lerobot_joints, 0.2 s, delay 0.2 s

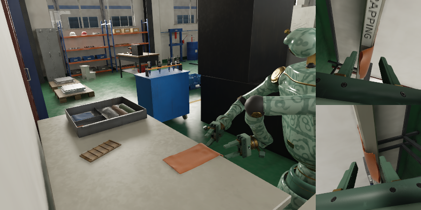R joints 47 42 -63 103 -135 2 92, 567 -54 3, 60 79 -14, -8 -11 -99, 50. L joints 103 -18 -145 107 109 -161 143, 490 56 -1, 94 31 -14, 13 4 99, 50. Torso joints 209. Base. Camera 751 964 570, 7 -94 -32, -100 -5 -7
{"right_j1.pos": 46.9, "right_j2.pos": 42.1, "right_j3.pos": -62.9, "right_j4.pos": 102.9, "right_j5.pos": -134.8, "right_j6.pos": 1.8, "right_j7.pos": 91.7, "right_grip.pos": 45, "left_j1.pos": 103.4, "left_j2.pos": -17.8, "left_j3.pos": -144.8, "left_j4.pos": 106.6, "left_j5.pos": 109.2, "left_j6.pos": -160.6, "left_j7.pos": 143.3, "left_grip.pos": 45, "t1.pos": 209.5, "forward.pos": 0.0, "left.pos": 0.0, "turn_left.pos": 0.0}

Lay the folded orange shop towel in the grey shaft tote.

{"right_j1.pos": 48.7, "right_j2.pos": 37.7, "right_j3.pos": -63.6, "right_j4.pos": 98.7, "right_j5.pos": -134.8, "right_j6.pos": 2.7, "right_j7.pos": 90.7, "right_grip.pos": 45, "left_j1.pos": 100.7, "left_j2.pos": -11.2, "left_j3.pos": -142.2, "left_j4.pos": 104.6, "left_j5.pos": 98.5, "left_j6.pos": -158.8, "left_j7.pos": 134.5, "left_grip.pos": 45, "t1.pos": 210.3, "forward.pos": -0.1, "left.pos": 0.0, "turn_left.pos": 0.0}
